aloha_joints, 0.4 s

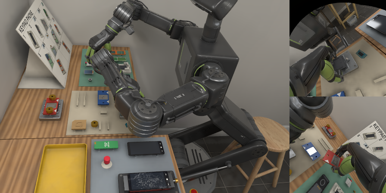R joints 100 26 -78 108 -106 81 -126, 464 4 121, 1 0 -100, 88 48 1, 41, tips 15 19 125, 24 74 126, 6 75 125, -10 43 56, -22 42 51. L joints 89 41 -83 105 128 -107 -101, 331 162 27, -1 1 -100, 99 10 -1, 28, tips 16 -18 107, 16 -77 108, 7 -45 64, -10 -42 57, -22 -41 52. Torso joints 234. Camera 374 932 656, -11 -79 -60, -99 4 12
[1.553, 0.708, -1.441, 1.838, 2.227, -1.872, -1.768, 0.29, 0.016, -0.018, 0.107, 0.016, -0.077, 0.108, 0.007, -0.045, 0.064, -0.010, -0.042, 0.057, -0.022, -0.041, 0.052, 1.751, 0.457, -1.359, 1.881, -1.857, 1.410, -2.195, 0.42, 0.015, 0.019, 0.125, 0.024, 0.074, 0.126, 0.006, 0.075, 0.125, -0.010, 0.043, 0.056, -0.022, 0.042, 0.051, 0.234]

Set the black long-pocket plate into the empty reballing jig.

[1.547, 0.708, -1.441, 1.834, 2.220, -1.872, -1.775, 0.14, 0.016, -0.022, 0.106, 0.017, -0.072, 0.107, 0.007, -0.045, 0.064, -0.010, -0.042, 0.057, -0.022, -0.041, 0.052, 1.752, 0.457, -1.358, 1.880, -1.857, 1.410, -2.196, 0.27, 0.017, 0.041, 0.120, 0.023, 0.063, 0.123, 0.006, 0.064, 0.122, -0.011, 0.042, 0.056, -0.022, 0.042, 0.051, 0.234]
